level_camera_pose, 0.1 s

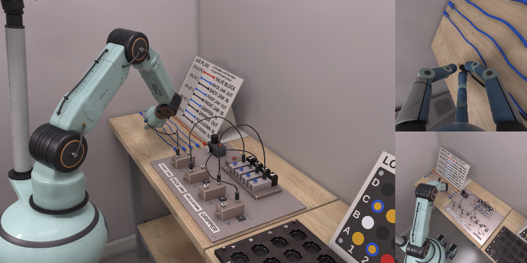R -231 721 1553, -47 63 62, 36 77 -52, 14, tips 0 -18 146, 18 6 150, -5 6 147. Camera 755, -1 44 90, 100 2 0
R442680638453563562536577448014t500500500i500500500m500500500

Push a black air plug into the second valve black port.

R441680637455563563536577448000i490498496m510500495
